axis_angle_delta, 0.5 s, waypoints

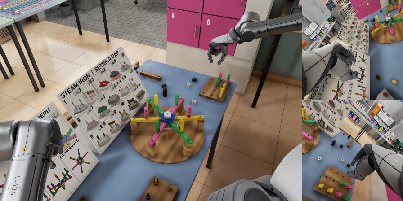R 737 -264 189, 0 0 -100, 84 55 0, 10, tips 15 32 134, 16 69 136, 7 47 80, -11 43 71. L 484 532 243, 0 0 -100, -92 40 0, 32, tips 15 -27 134, 25 -75 135, 7 -75 135, -11 -44 71. Base. Camera -8 464 804, 68 -34 -66, -46 -89 -2

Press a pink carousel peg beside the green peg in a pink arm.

right position: 2.6 -8.1 -3.4; rotation: -0.80 0.59 -0.13 0.1; thumb: 0.0 0.0 0.0; index: 0.0 0.0 -0.1; middle: 0.0 0.0 0.0; ring: 0.0 0.0 0.0
left position: 0.0 0.0 0.0; rotation: 0.22 -0.97 0.06 0.1; gripper: 3.2; thumb: 0.0 0.1 0.0; index: 0.0 0.1 0.0; middle: 0.0 0.0 0.0; ring: 0.0 0.0 0.0
base: 0.0 0.0 0.0
